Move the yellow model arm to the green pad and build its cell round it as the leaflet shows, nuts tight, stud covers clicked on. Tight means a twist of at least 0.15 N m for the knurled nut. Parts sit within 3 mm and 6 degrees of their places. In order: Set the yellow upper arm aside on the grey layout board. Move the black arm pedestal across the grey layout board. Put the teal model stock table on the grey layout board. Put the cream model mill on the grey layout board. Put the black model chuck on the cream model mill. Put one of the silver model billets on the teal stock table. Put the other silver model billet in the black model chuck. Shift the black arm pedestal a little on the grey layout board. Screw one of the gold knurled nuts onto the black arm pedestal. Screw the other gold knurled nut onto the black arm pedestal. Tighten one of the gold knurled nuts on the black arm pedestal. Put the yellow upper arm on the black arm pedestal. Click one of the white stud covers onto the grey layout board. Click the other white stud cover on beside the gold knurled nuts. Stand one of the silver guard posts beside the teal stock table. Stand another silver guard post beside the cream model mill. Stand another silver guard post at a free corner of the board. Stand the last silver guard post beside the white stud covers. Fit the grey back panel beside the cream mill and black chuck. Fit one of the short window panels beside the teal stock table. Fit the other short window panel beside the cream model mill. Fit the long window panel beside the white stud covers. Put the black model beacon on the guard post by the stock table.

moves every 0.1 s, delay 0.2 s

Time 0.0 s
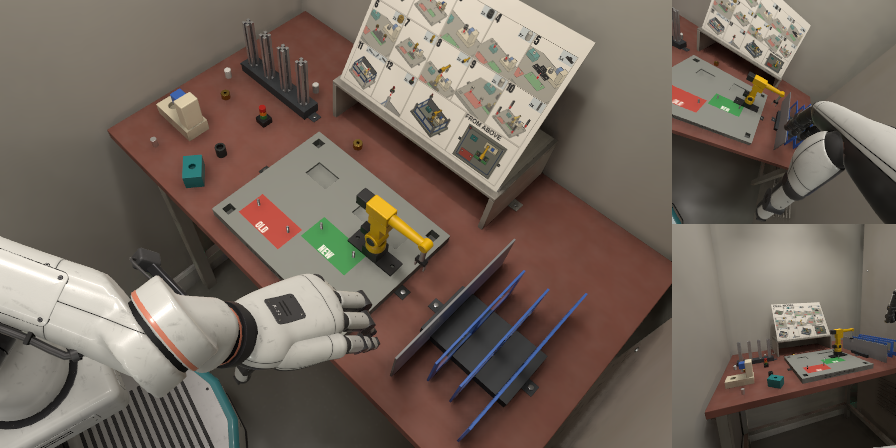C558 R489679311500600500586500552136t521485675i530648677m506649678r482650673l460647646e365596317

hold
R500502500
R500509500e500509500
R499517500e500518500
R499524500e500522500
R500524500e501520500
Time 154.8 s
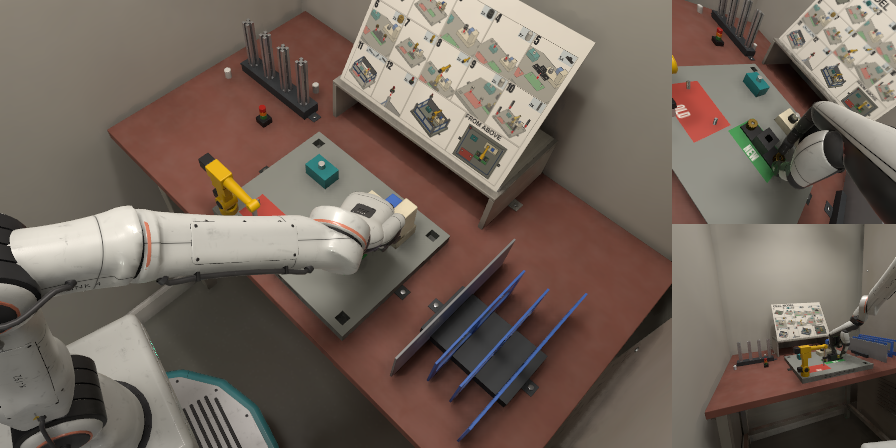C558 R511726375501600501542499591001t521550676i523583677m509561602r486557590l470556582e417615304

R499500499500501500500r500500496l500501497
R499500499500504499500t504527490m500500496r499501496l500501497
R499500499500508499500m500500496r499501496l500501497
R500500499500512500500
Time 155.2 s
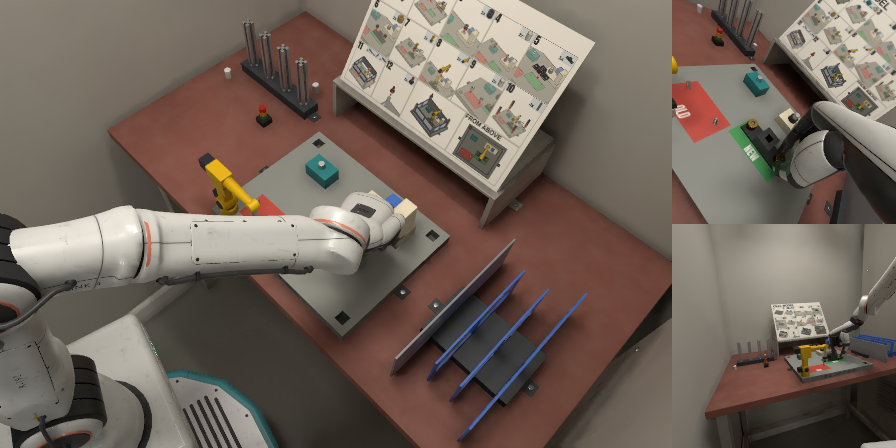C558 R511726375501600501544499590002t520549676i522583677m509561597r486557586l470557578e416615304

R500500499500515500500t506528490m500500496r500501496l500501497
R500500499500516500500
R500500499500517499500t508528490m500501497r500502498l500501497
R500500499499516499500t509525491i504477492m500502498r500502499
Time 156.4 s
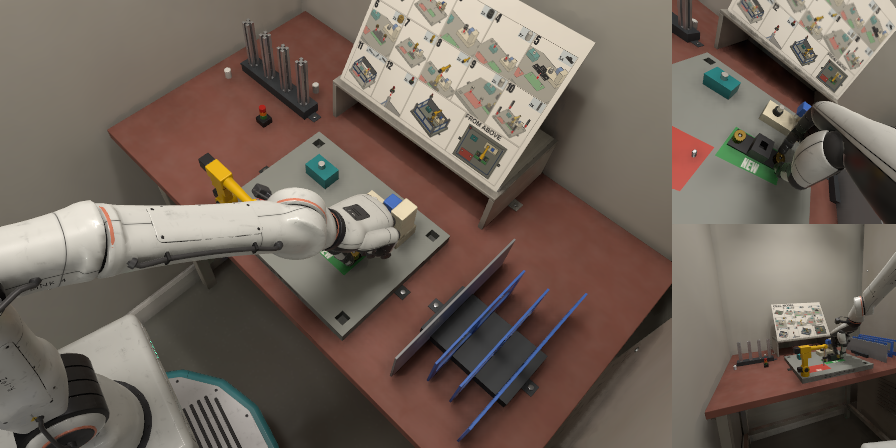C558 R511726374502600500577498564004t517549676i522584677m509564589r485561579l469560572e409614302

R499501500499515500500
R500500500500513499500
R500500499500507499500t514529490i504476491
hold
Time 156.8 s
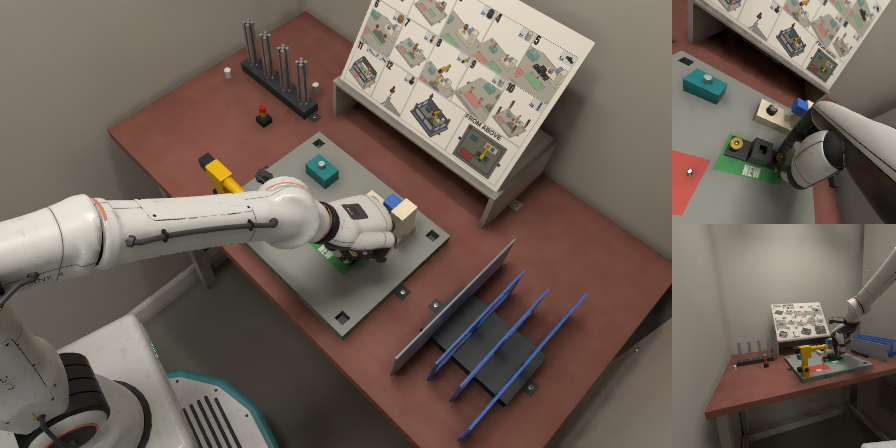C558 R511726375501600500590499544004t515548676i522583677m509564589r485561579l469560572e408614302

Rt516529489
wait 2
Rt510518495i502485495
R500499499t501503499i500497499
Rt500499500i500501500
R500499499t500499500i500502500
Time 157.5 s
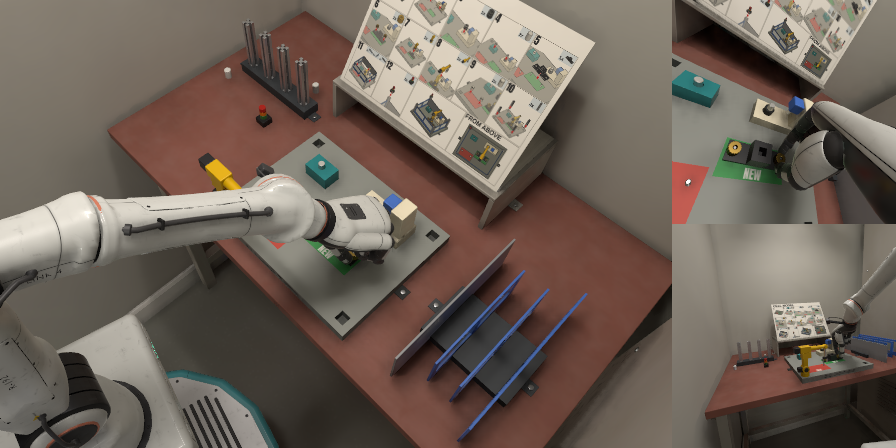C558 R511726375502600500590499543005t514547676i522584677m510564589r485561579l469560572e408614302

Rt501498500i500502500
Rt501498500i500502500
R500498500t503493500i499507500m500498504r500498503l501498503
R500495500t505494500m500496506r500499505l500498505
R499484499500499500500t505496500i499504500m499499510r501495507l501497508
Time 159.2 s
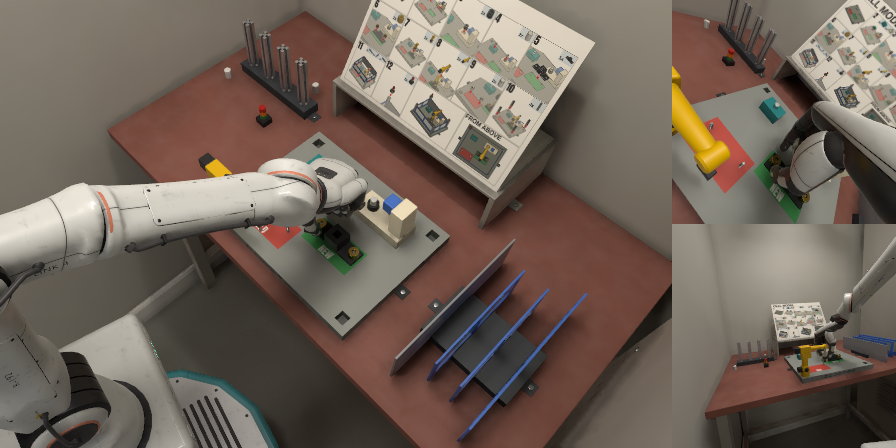C558 R496727391501600500543500590016t521540676i522593678m509561605r486557593l470555584e411614304

hold
hold
hold
hold
hold
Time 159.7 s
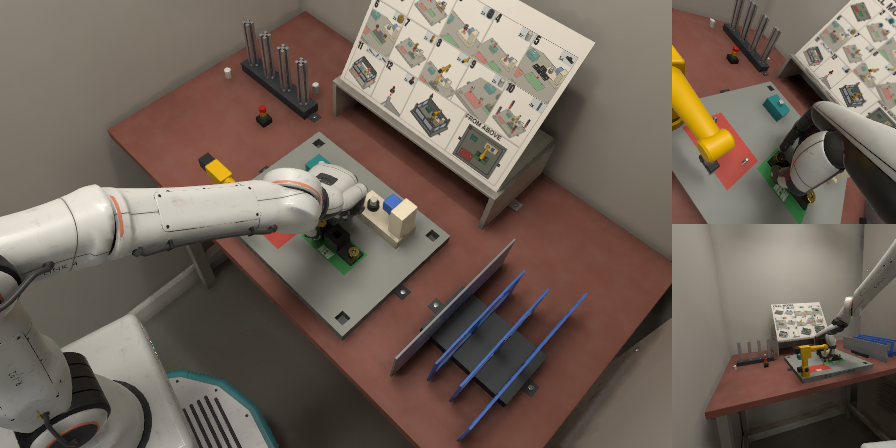C558 R496727391501600500543499590016t521540676i522593678m509562605r486557593l470555584e411614305

R499499499501500500500t501503501i500497501
R499498499
Rt500504500i500496500
Rt500505500i500493500
Rt500505500
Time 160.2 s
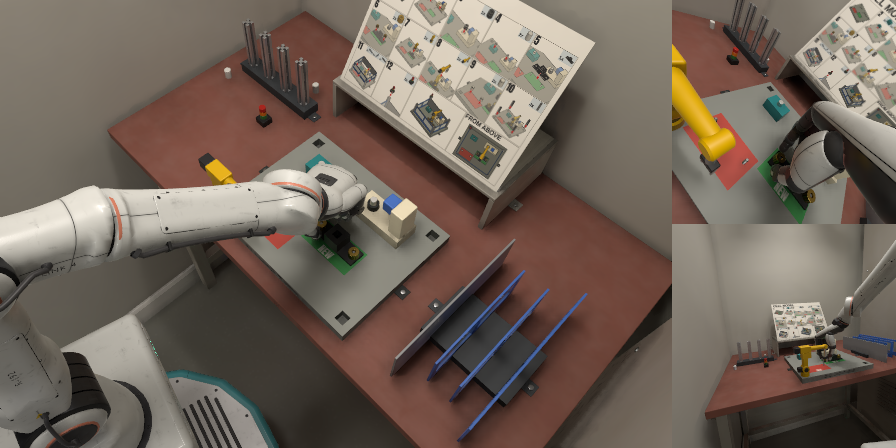C558 R495727391501600501543499590011t521543677i522590678m509562605r486557593l470555584e411614304

Rt500504500i500494500
Rt500500499i500497499
Rt501510497i502488496m500500498r500500499l500500499
Rt502520493i504478492m500499495r500500496l501500496
Rt503528491i505471489m500499495
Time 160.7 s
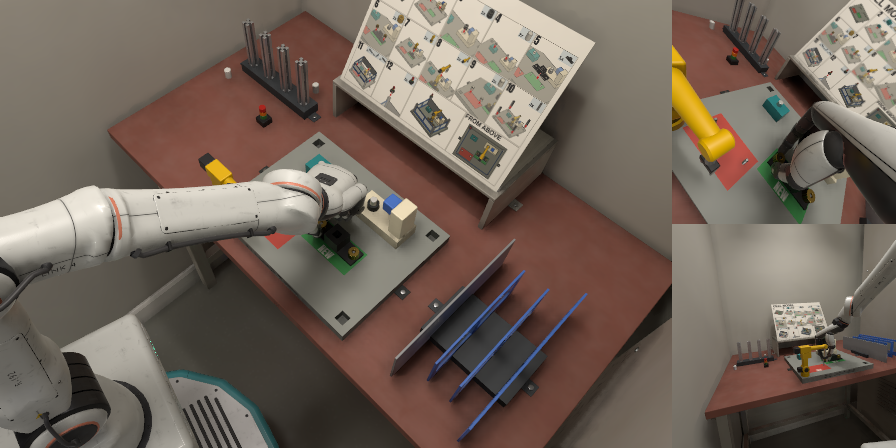C558 R495727391501600501543499590006t521546676i522585678m509562605r486557593l470555584e411614304

R499501499500503500500m500500495r500500496l501501496
R499500499500508500500m500500495r500500496l501501496
R499501499500512500500r500500496
R499501499500514500500m500500496r500501496l500501497
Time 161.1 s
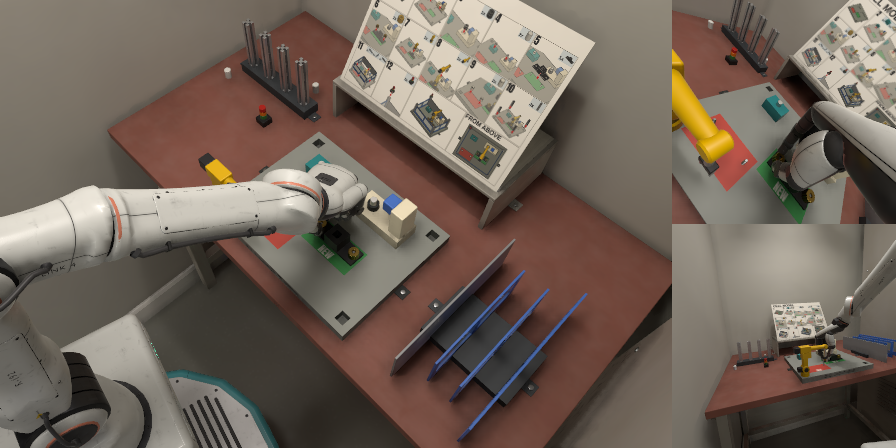C558 R496726391501600501548498588003t521548676i522583678m509562599r486557588l470556579e410614304

R499501498500515500500m500500496r499501496l500501497
R499501498499515499500
R500501498499515499500t507526491i505473489m500500496r499501496l500501497
R500501498499515500500t509526491m500500496
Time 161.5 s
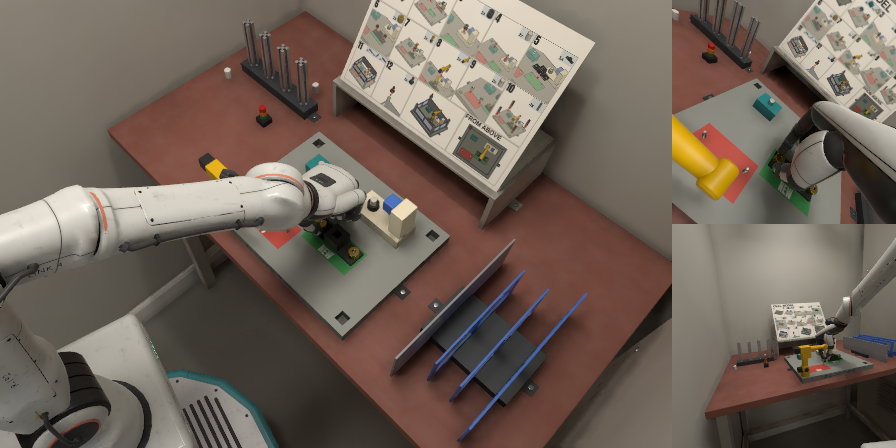C558 R495726391501600502564498577004t518548676i522583678m509562595r486558584l470557576e407614302

R500501498500511500500
R500501498500505499500m500501497r500502498l500501499
hold
Rt511527491i503474489m500502499l500501499
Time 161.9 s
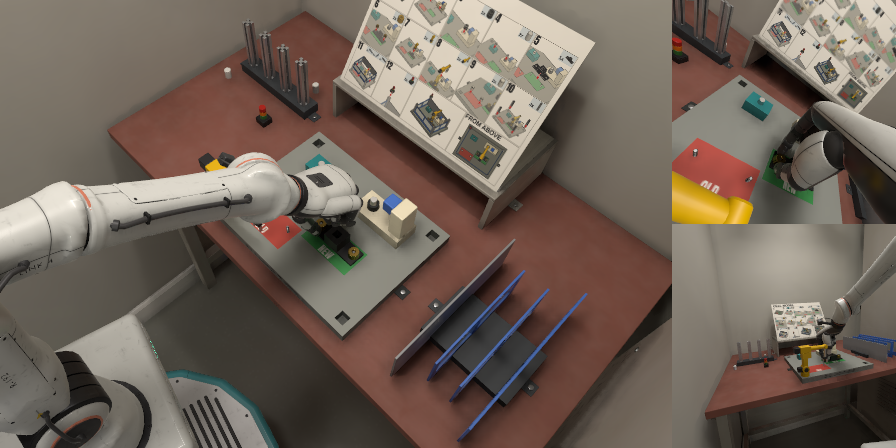C558 R495726391501600502576498564003t516548676i524583678m509562590r486559581l469558573e406614302

hold
Rt513527491r500501499
hold
R500501498499503500500
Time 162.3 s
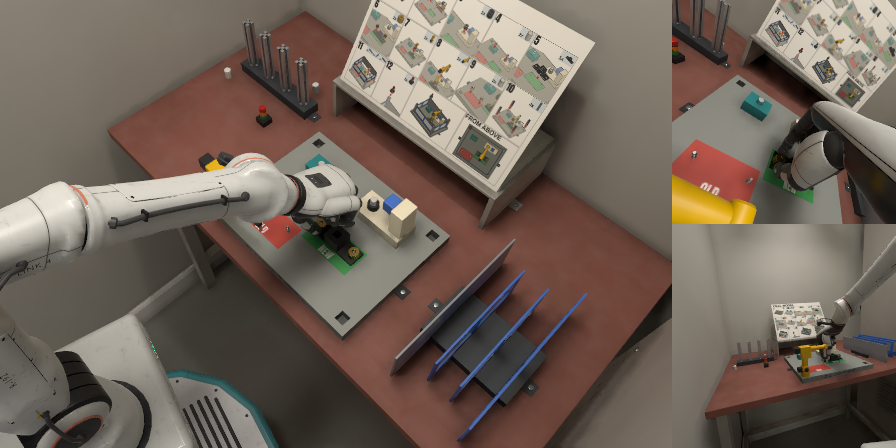C558 R495726391502600501577498564005t516548676i522583678m509564589r486560580l469559572e406614302

R500501497499506500500
R500502497499508500500
R500502497499509501500
R500501498500508500500
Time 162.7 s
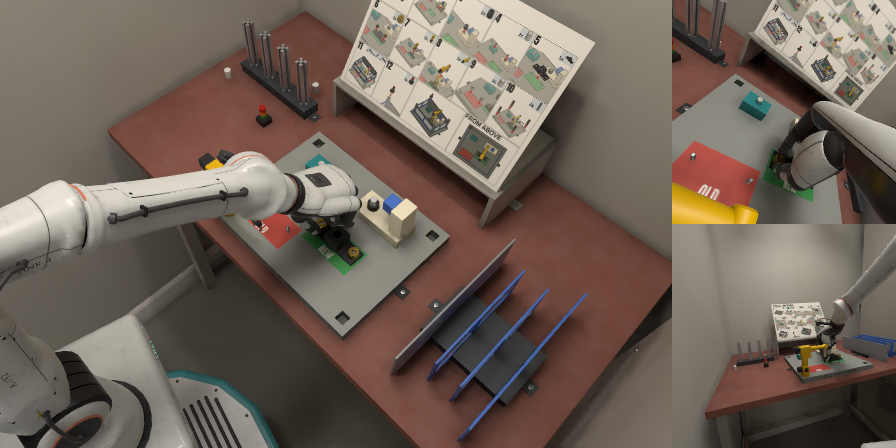C558 R495726391502600501580498560005t517548676i522583678m509564589r486561579l469559572e406614302

R499501499500504500500
hold
hold
Rt508520493i503481493
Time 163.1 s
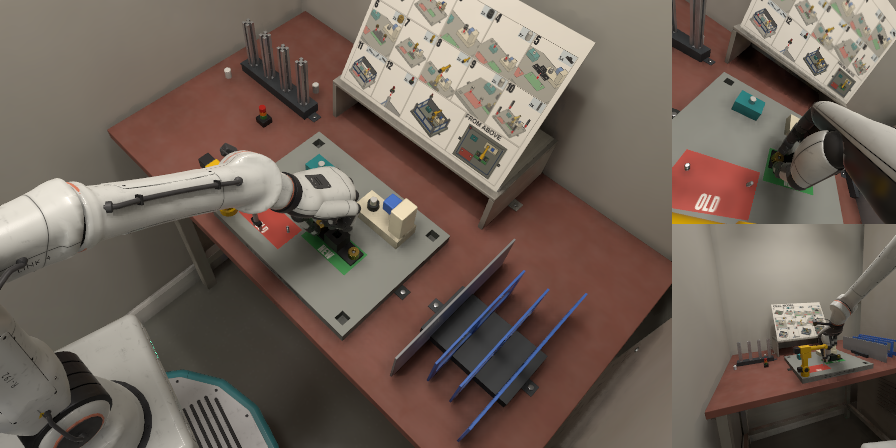C558 R496726390502600500584499554004t519548676i522583678m509564589r486561579l469559572e406614302

R499500500t503507498i501493498
Rt500499500i500501500
Rt500499500i500501500
Rt501498500i500501500
Rt501498500i500501500
R499498499t501494500i499506499m500499502r500499502l500499502
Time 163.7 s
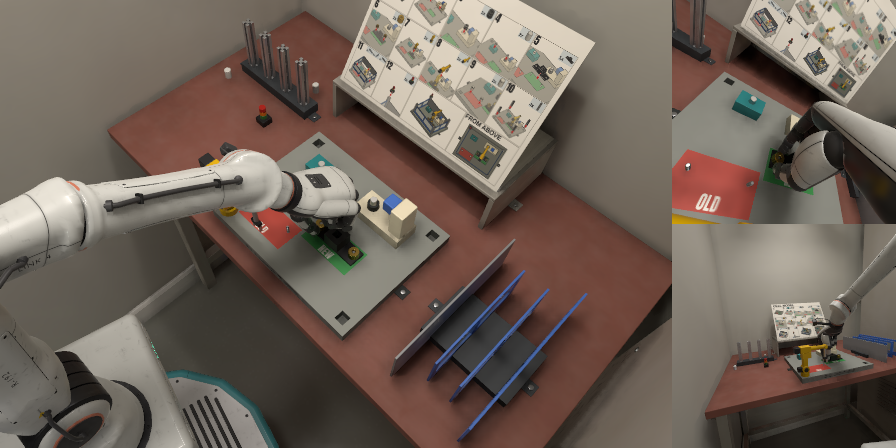C558 R496726390501600500584499554008t518546676i522586678m509564589r486561579l469559572e406614302

R499495499t502488500i499513499m500501505
R500485500i499514499m500499507r500497509l501497507
R498473500i500508500m500498511r500498506l501499504
R489461502500498499500i500502501r500497506l501498508
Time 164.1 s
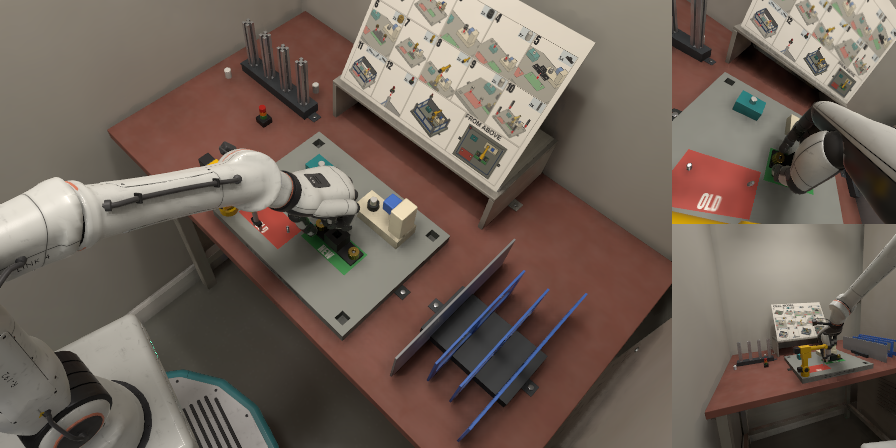C558 R495724391501600500584499554024t520535676i521597677m509564594r486559583l469558575e405614301

R477454504500496499500t501500501m499501505r500499507l501499506
R468452507500495500500m499500503
R462454508500494500500m500500503r500500503
R459460509500494500500r500501502l500500501
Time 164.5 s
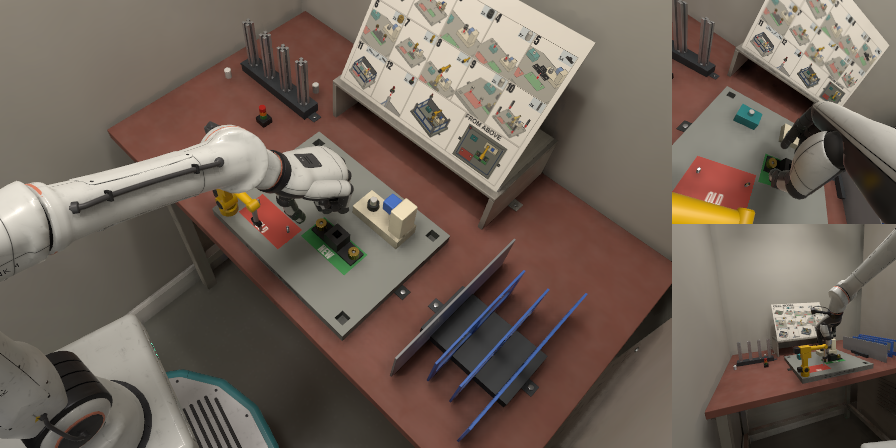C558 R489708392503600501582497556027t521533677i522600678m509563602r486556591l469556583e397614292

R454462510500493501500m500500502
R450470511500493501500
R449478511500494501500
R452489510500496501500m500500501l501500500
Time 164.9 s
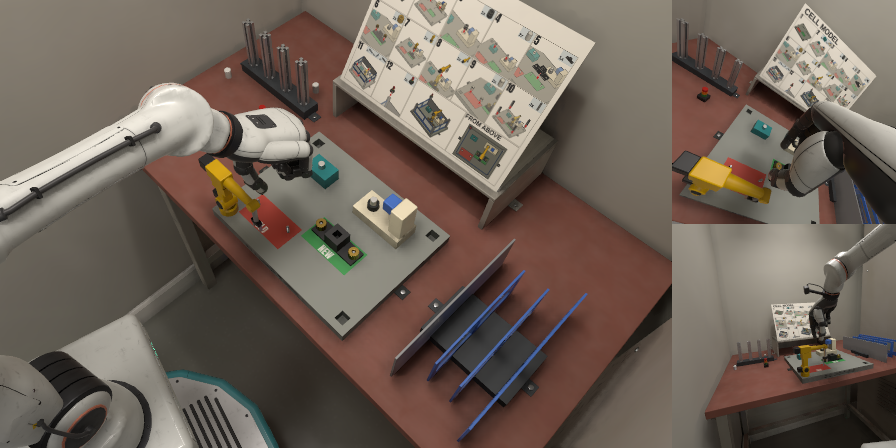C558 R467690397505600502576495565026t521534677i522600678m509562605r486557594l469556584e392615281

R458499509500496501500
R473510506
R489516502
R497512500500499502500
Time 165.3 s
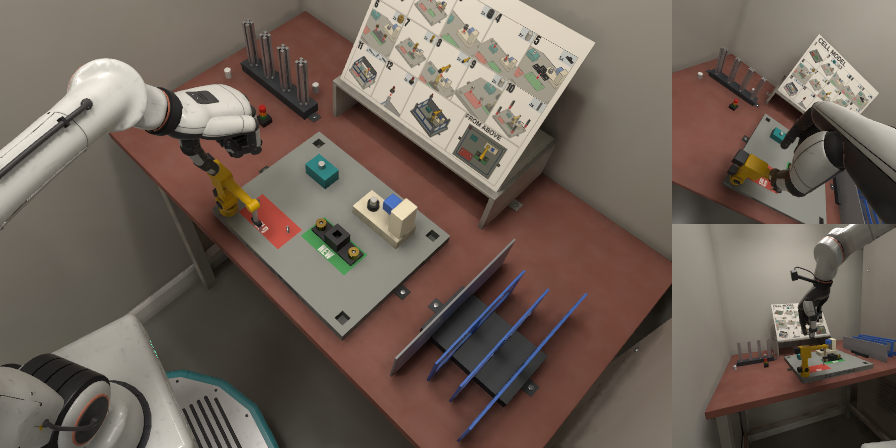C558 R451687401505600502573494568025t521534677i522600678m509561605r486557594l470556584e394616275

hold
hold
hold
hold
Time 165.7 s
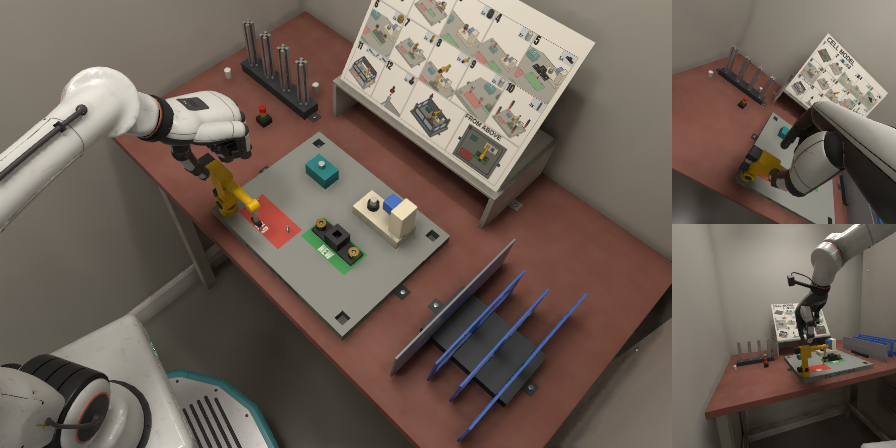C558 R449691401504600502572496569025t521534677i522600678m509562605r486557594l470556584e394616275

Rt500495501i500507502m499500506
Rt499480503i501521503m498507531
Rt500463501i504536501m498537561
Rt500458497i509538497m499572563
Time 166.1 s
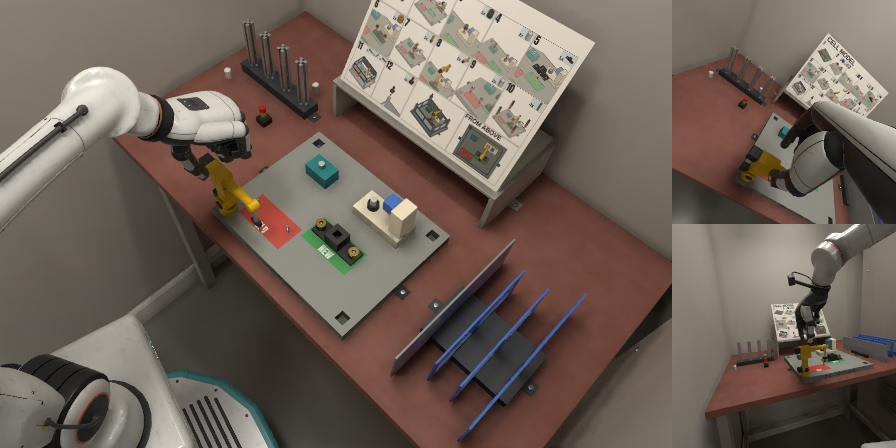C558 R449691401504600502572496569036t521528678i522609680m508561615r486557594l470556584e394616275

Rt501469495i507524496m502572539
Ri508513497m502552511
Rt500495499m502524501
Rm500511500
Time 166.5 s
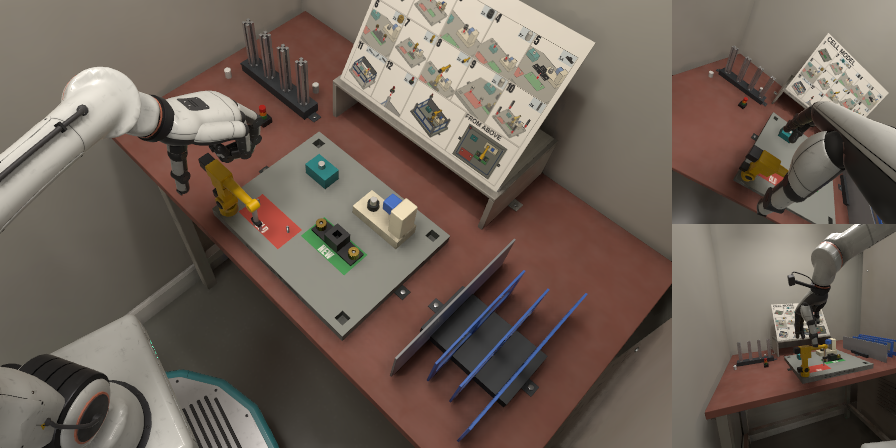C558 R449691401504600502572496569135t522485675i531646678m509638678r486557594l470556584e394616276

Rm500504500
hold
R500505499t500504501i500493501m500495499
R500515500t500510502i500488501m500489500
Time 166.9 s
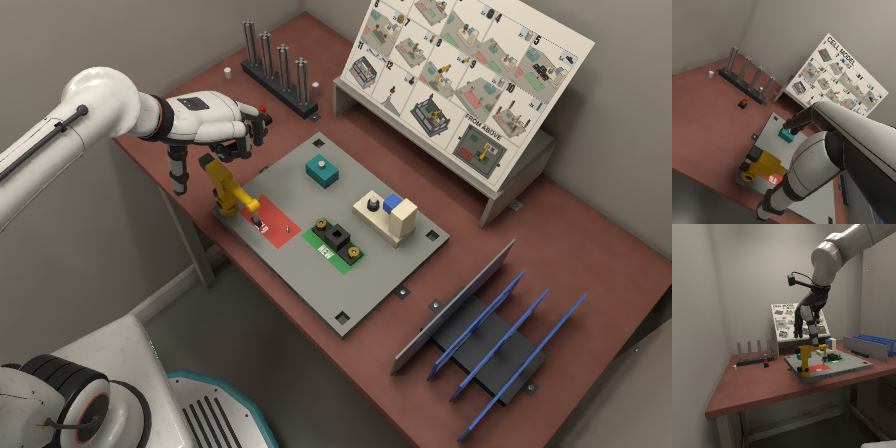C558 R449691401504600502572496569136t521485675i534648677m509649678r486557594l470556584e394616276

R499525500500500501500t500515501i500487500m500488500
R499529499t500513500i500489499m500488500
R500528499t500509500i500489500m500488500
R500524499t500510500i500487500m500488500
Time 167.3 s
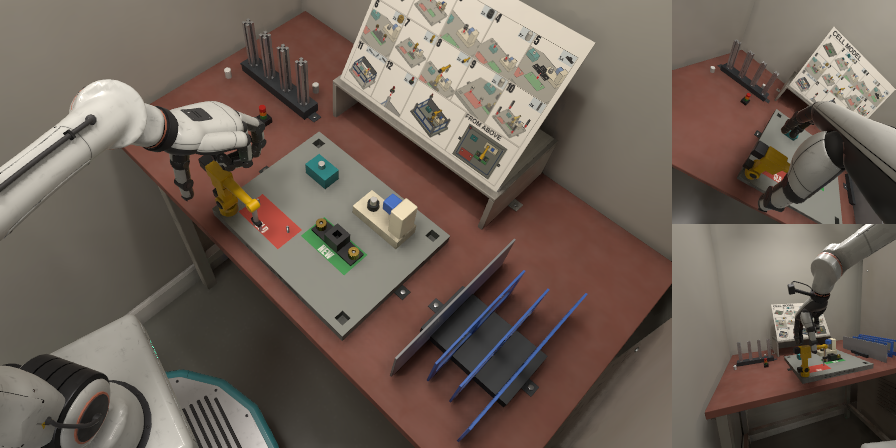C558 R449702401503600502572497569111t522501677i534631678m509634678r486557594l470556584e395616278

R500517499t500513500i500487500m500488500
R500508498i500488500m500488500
Rt500510500i500488500m500488500
Rt500510500i500488500m500488500
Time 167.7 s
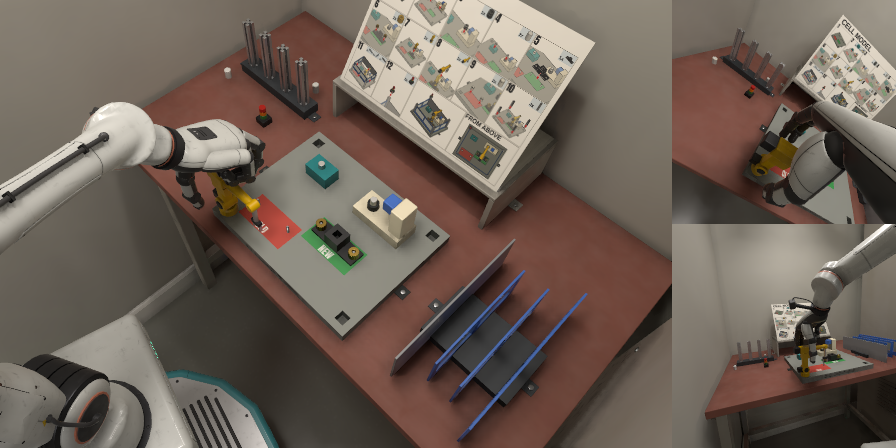C558 R449709401503600502572496569082t522514677i534616678m509619678r486557594l470556584e395615279

Rt500510500i500488500m500488500
Rt500509500i500490500m500488500
Rt500509500i500495500m500494500
Rt500510500i500494500m500494500
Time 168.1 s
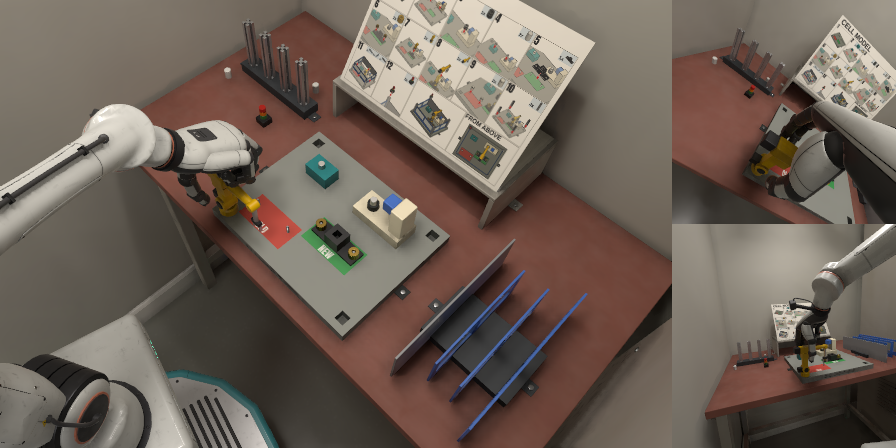C558 R449708401503600502572496569056t522525677i534601678m509604678r486557594l470556584e395615279

Rt500510500i500490500m500491500
Rt500511500i500488500m500488500
Rt500511500i500488500m500488500
Rt500511500i500495500m500489500
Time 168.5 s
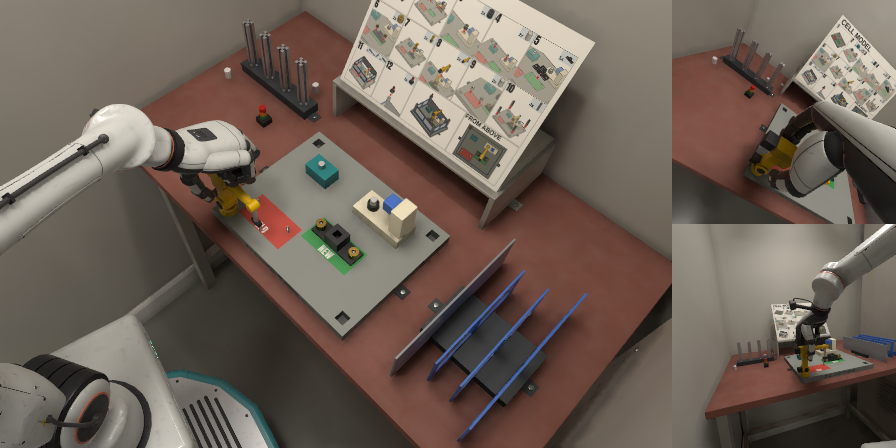C558 R449708401503600502572496569036t522536677i534592678m509595678r486557594l470556584e395615279

Rt500510500i500501500m500495500
Rt500502499i499497499m500499499
Rt501509497i499492498m500495497r500500497l500500498
Rt501516494i498486496m500490495r500500496l500500496
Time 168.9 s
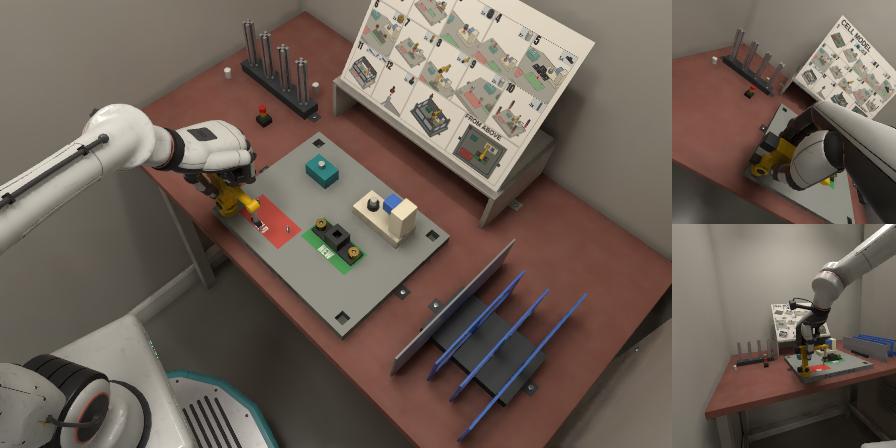C558 R449708401503600502572496569023t522544677i534588678m509588678r486557594l470556584e395615279

Rt502521493m500490495r500500496l501500496
Rt502522493i498487496m499489496r500500496l501501496
Rr500500496l501501496
Rr499500496
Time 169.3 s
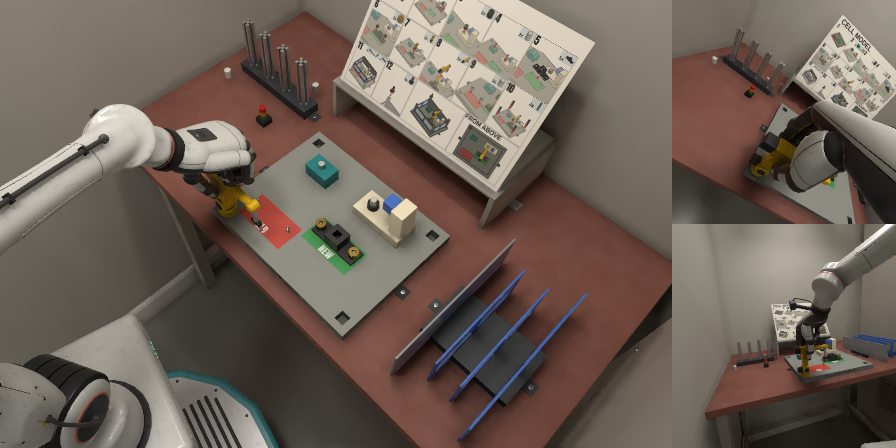C558 R449709401503600502572496569020t522544676i534586678m509586677r486557589l470556579e395615279

Rr499501496l500501497
Rr500501496l500501497
hold
R501497500r500501496l500501497
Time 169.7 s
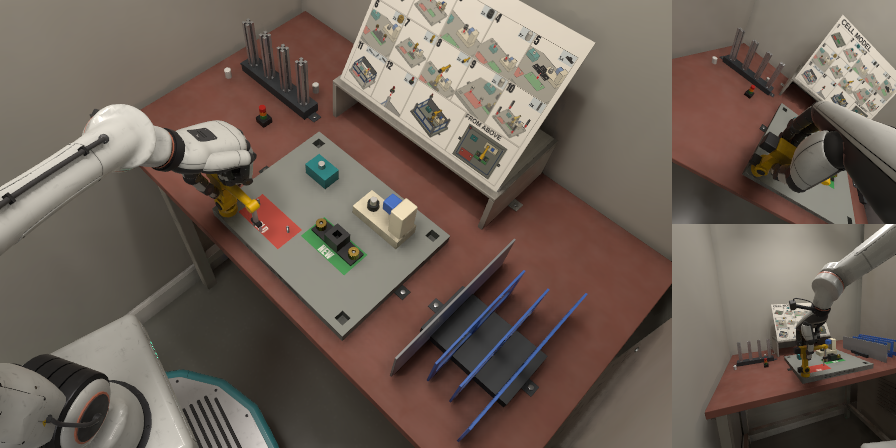C558 R449709401503600502572496569020t522544676i534585678m508586678r486558584l470558575e395615279

R501490500
R501483499
R504477499501496501500r499502498l500501499
R508476498500492502500
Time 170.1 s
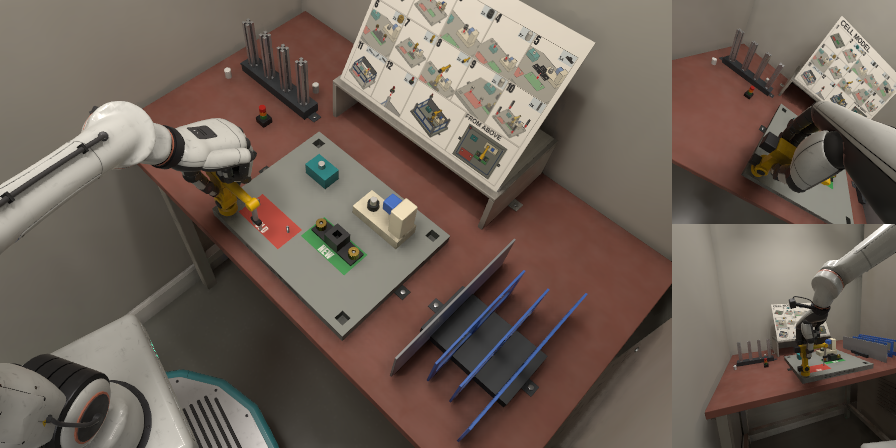C558 R449704401503600502572496569020t522544676i534585678m508586678r486559581l469559573e395616278

R514479497500488503500
R518486496500486504500
R522489497500486504500
R522490497500485503500
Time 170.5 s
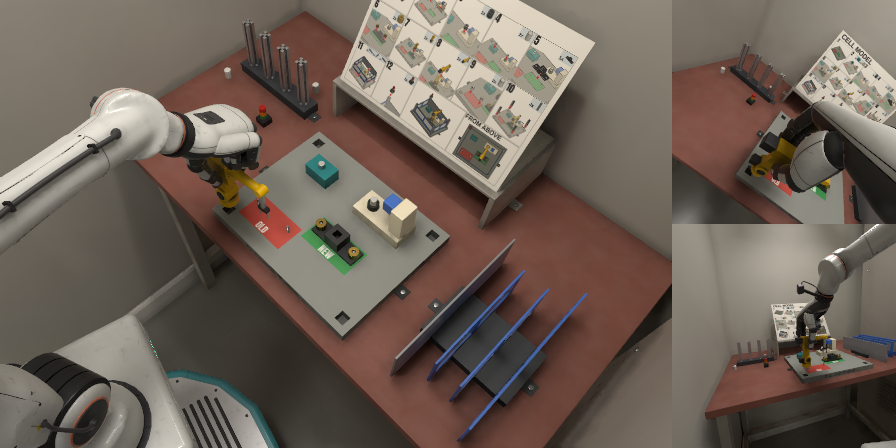C558 R454697400498600502560499580020t522544676i534585678m508586678r486560580l469560572e392616279

R522492497499484503500
R523494496499483504500
R523495497499482504500
R524495497498481504500
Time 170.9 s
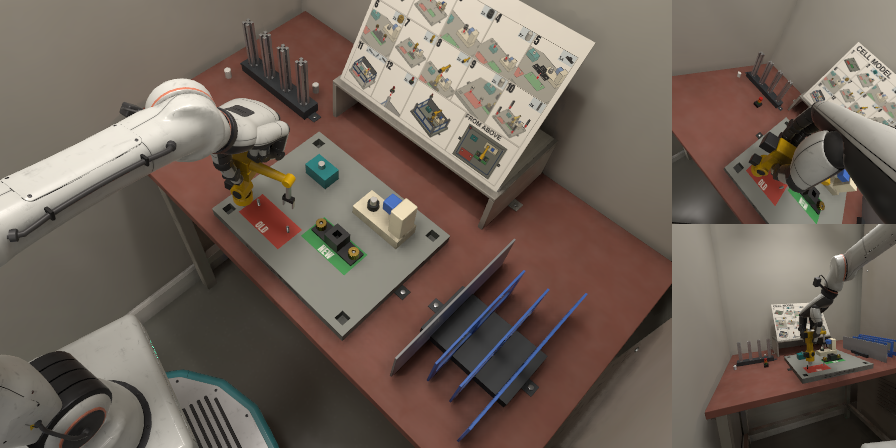C558 R464694399492600499536503593020t522544676i534585678m508586678r486560580l469560572e394614288

R528495496497477505500
R532495496496473506500
R535494496495471506500
R534495496495470505500
